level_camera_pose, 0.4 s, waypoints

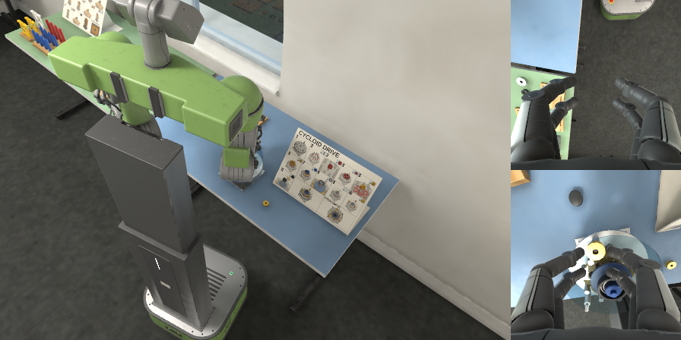R 15 1320 1213, 0 100 0, 63 0 -78, 32, tips 18 -24 147, 18 24 147, -18 24 147, -18 -24 147. L -568 1112 1263, 0 100 1, -51 1 -86, 56, tips 19 36 146, 18 -36 146, -18 -36 146, -18 36 146. Base. Camera 1462, 3 78 63, 100 -4 0
R504830553500600500563500422032t500500500i500500500m500500500r500500500 L358778566500600501449501414056t500500500i500500500m500500500r500500500 B500500500

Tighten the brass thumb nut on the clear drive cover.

R508830552500600500600500509032t500499500
